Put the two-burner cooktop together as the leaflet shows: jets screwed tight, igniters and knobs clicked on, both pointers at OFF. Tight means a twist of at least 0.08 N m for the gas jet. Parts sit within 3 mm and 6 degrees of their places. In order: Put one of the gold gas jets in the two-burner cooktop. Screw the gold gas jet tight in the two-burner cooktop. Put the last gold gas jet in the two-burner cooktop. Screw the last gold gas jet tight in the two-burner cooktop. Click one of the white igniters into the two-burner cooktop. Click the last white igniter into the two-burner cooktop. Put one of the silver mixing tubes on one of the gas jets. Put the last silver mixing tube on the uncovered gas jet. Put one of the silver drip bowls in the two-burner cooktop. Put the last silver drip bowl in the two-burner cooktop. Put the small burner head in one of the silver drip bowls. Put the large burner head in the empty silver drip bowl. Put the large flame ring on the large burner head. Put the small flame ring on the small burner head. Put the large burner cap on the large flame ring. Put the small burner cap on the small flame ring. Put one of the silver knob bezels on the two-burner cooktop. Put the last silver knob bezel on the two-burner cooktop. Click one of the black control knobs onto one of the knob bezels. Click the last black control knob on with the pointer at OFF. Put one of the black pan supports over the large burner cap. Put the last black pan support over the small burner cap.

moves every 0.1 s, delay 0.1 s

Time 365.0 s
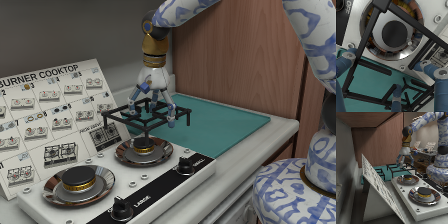C521 R483584451492599509426488566092t500428645i531532646m468531646e552489405

R470497456
R471498455
R472498454501499501500
R472498454
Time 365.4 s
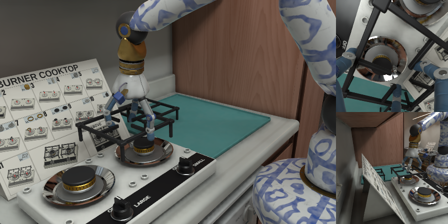C521 R470584431492599510426488566091t500427645i531531646m469531646e547492397

R472498455
R472497454t500527503i490481497m509482497
R472498453
R475506459
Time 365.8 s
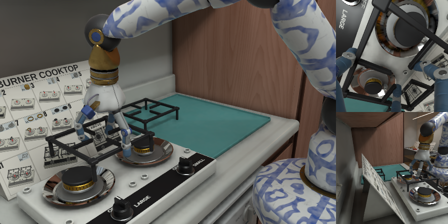C521 R457583411492599510425487565091t500427645i531531646m469531646e540499390

R479515467
R488518480e488515488
R496516493
R500509500
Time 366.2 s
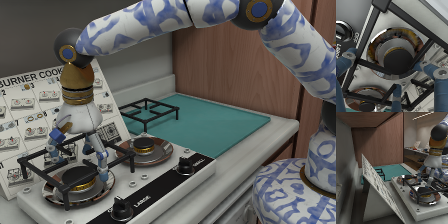C521 R450590398492599510425487565091t500427645i531531646m469531646e534506385

Rt500526503i491482497m508482497
hold
hold
hold
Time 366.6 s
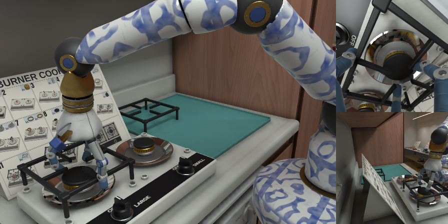C521 R450592399491599510425487565091t500427645i531531646m469531646e534506385

R501501500501500501500
R501505500
R501506500501499501500
R500505501
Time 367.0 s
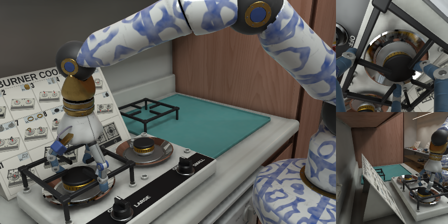C521 R450595399491599511425486564091t500427645i531531646m469531646e534506385

R500504500
R500503500
R501501500500500501500
hold
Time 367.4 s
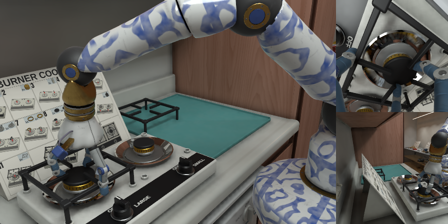C521 R450596399490599510425485564091t500427645i531531646m469531646e534506385

hold
R500502500t500524503i490484497m509485497
Rt500517504i499489501m500490501
R500502500500500499500t500502504i520501504m480502504
Rt500495502i532508502m466509501
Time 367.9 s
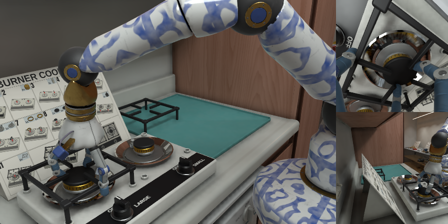C521 R450596399489599511425485564093t500427646i531532647m468532647e534506385

Rt500493501i537510499m463511499
Rt500492499i532510493m470508494
Rt500493498i514503496m488503497
Ri503500499m498499499
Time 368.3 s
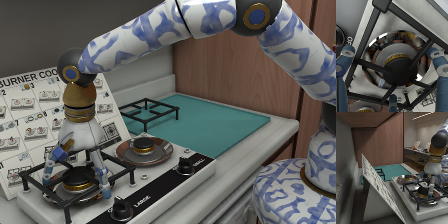C521 R450597399490599511425486564142t500417647i572542646m428542646e533507385

Rt500501500i499499500
Rt500503501i499499501
hold
hold
R501486500
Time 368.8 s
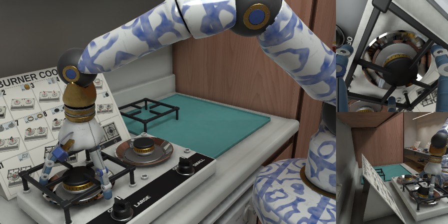C521 R450597399490599511425486564142t500418646i571541647m429541646e533507385

R502472503
R507468516
R512473531
R516484545
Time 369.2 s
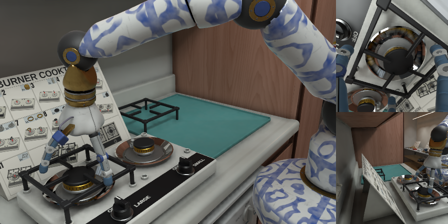C521 R452586403490599511425485564142t500418647i571541647m429541646e538501389

R518496552
R519502554
R518502552500501499500
R517503550
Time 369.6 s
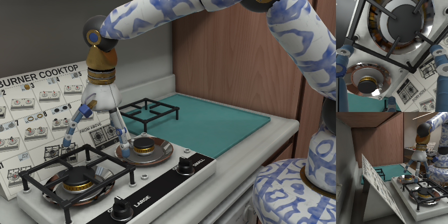C521 R459584425490599510425486564142t500418647i571541647m429541646e541497398

R516504551
R518505552499501500500e500500519
R519505553
R519504553
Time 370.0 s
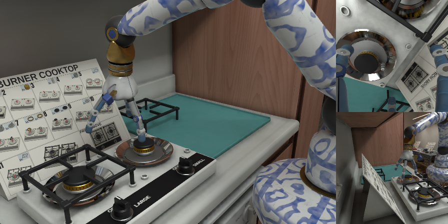C521 R467586448491599509426487565142t500418647i571541647m429541646e541497407

R520503554
R520503554500501499500
R519504552
R517504553
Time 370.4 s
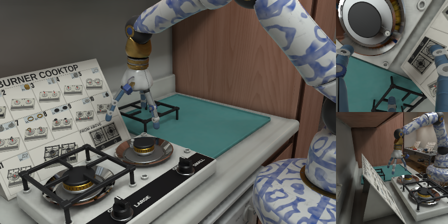C521 R475588471492599509426488566142t500418647i571541647m429541646e541499419

R517504555
R514505554
R509506553500501500500
R505509553
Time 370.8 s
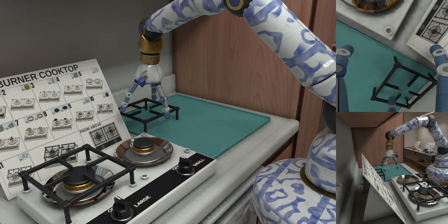C521 R482590495492599508426488566142t500418647i571541647m429541646e539506433

R501511553
R497512550500500500500
R495512545
R496513530
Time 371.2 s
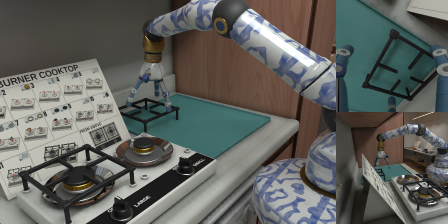C521 R482595517493600507426490567142t500418647i571541647m429541646e537524451

R498512515
R498507505
hold
hold
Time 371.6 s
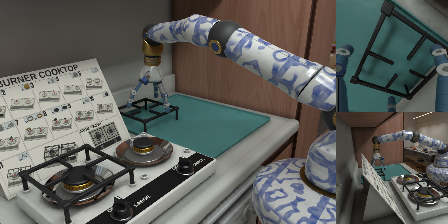C521 R481599523493599508426490567142t500418647i571541647m429541646e537530455

hold
R499505500
R498511500
R497514500
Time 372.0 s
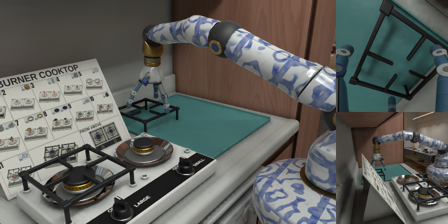C521 R480601523493599508426489567142t500418647i571541647m429541646e536531455

R498514500
R499513501
R499511501
hold
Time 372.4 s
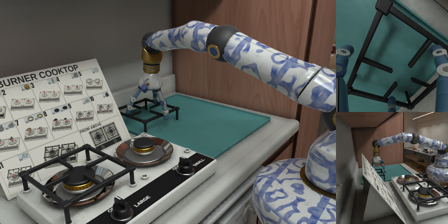C521 R480606523493599508426489567142t500418647i571541647m429541646e535534455

R500501500
hold
Rt500506500i495497499m506497500
Rt500512500i490494499m511494500
Rt500511500i491495499m511494500
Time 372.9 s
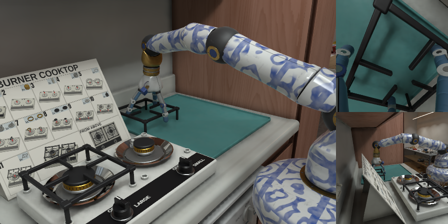C521 R479607524492599508426489567140t500422647i567539647m433539647e535534455

Rt500509500i491495500m510494500
Rt500506500i489494500m510494500
Rt500494500i500499500m511493500
Ri503500500m511492500
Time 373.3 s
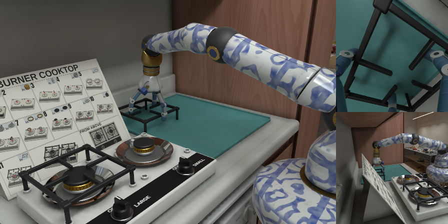C521 R479607524492599508426489567119t500429646i557534646m444534646e535534455

Rm511492500
Rt500504500i498499500m501497500
Rt500518502i483490501m511491500
Rt500529502i469482499m524484498
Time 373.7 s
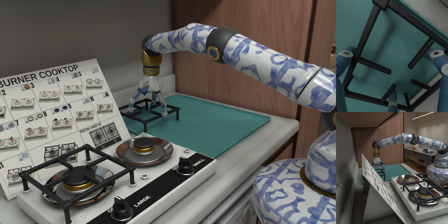C521 R479607524493599508426489567118t500425646i558533647m451531646e535534455

Rt500535501i463478496m535477493
Rt500535500i473479496m530476492
Rt500533501i484478497m520475494
Ri491476497m514473494
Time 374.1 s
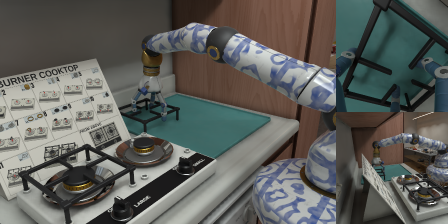C521 R479607524492599508426489567095t500428646i537531647m466531646e535534455

Rm513472494
R500498500i492475497m512471494
R500496499
R501492499i494475497m510471494
R502488498
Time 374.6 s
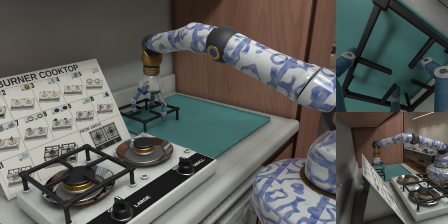C521 R479606523492599508426489567096t500426645i539530648m466530646e536533455

R503485498i480480494m520478493
R502485498
R502486498
hold
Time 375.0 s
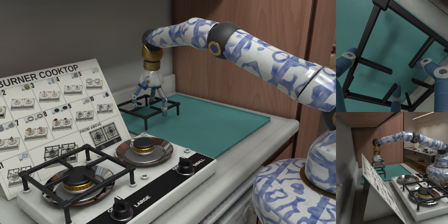C521 R480601523493599508426489567093t500427646i535530647m468532646e536530454

Ri484480496
hold
R500498500
R500492500t500532502i486480496m515476494
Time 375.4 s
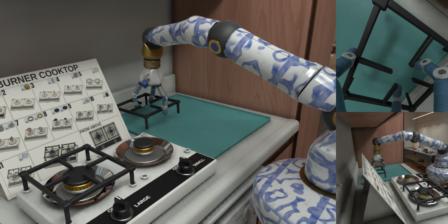C521 R480601522493599508426490567093t500427646i534531648m468532646e536530454

R500479500i487481496
R503468494501500501500t500531502i488481496m514477495
R509463482
R515467469e507450465
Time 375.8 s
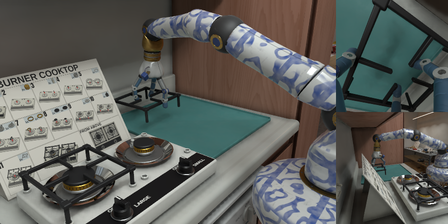C521 R482590519492599508426489567093t500427646i534531648m468532646e538522450

R522481458t500530502i489481497m513477495
R526494452m512477495
R527499450499500501500i490481497
R524499449t500529502m511477495
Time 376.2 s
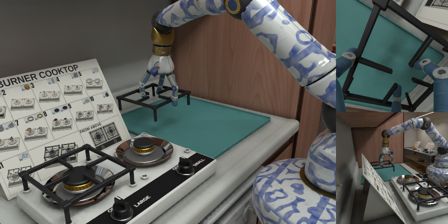C521 R492586500491599508427487567093t500427645i534531648m468532646e546500432

R519498447
R512498445499500500500
R505498447
R497499448499500500500
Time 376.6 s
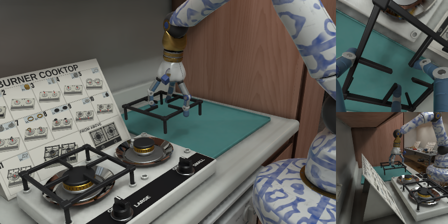C521 R498587477490599508427487567093t500427645i534531648m468531646e556489418

R489500448499500501500i491481497m510476495
R483500449
R479499449
R478500451
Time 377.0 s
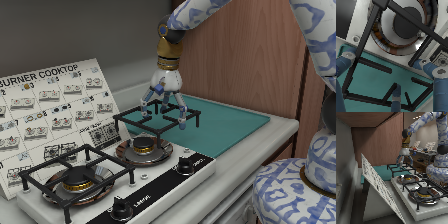C521 R491587455489599507427487567093t500427645i534530648m468531646e559486409

R481502456499499501500i492481497
R486506465
R492511481500500501500
R497512494i493481497m509476496
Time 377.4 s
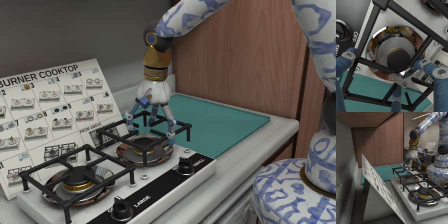C521 R485591440488599507427487567093t500427645i534530648m468531646e556487405

Re495502497
R501499500
hold
hold
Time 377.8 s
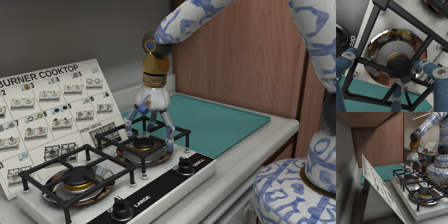C521 R485593439488599507427487567093t500427645i534530648m468531646e555487405

R500500500
R500503501501499501500
R500504501
R501503501i494480498m508476496
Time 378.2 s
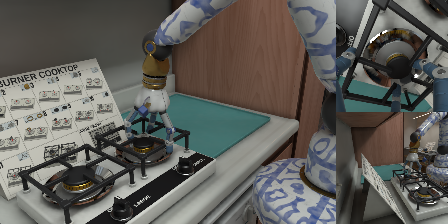C521 R484595440488599507426486566093t500427645i534530648m468531646e555488405

R501503500
R501502500
hold
R500499500t500528503i496481498
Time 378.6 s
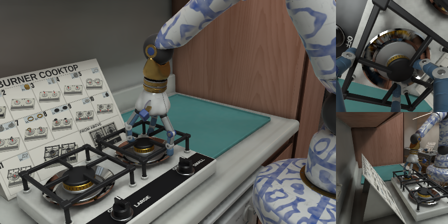C521 R484596440488599507426486566093t500427645i534530648m468531646e554488405

Rm507477497
Ri497482498m506477497
R500499500t500520504i495490499m507485498
Rt500507502i499496500m502495500
Rt500499500i501500500m499500500
Ri502500500m499500500
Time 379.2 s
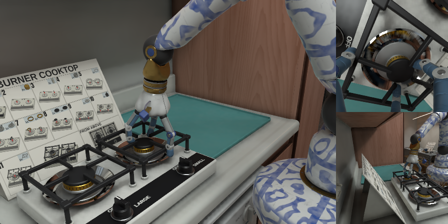C521 R484597440487599507426486566095t500424645i534531648m468531647e554488405

Rt500499500i502501500m498500500
Rt500499500i503501500m497501500
R501500500t500498500i508502500m492502500
Rt500496500i519504498m479504499
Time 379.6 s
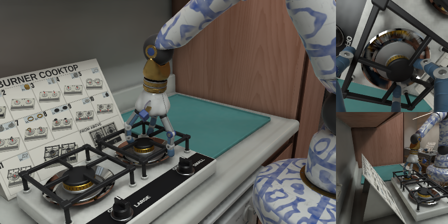C521 R484596440487599507426485566102t500422645i538532648m464533647e554488405

Rt500496501i523505498m474505499
Rt500496502i522506499m476505500
Ri519506500m481506500
hold
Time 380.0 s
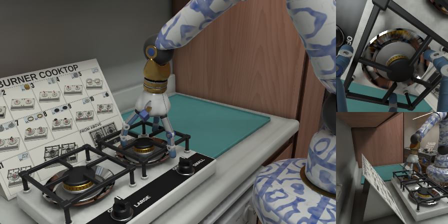C521 R485596440487599507426486566141t500416646i565539647m434539647e554488405

hold
Rt500502500
hold
hold
R501490499
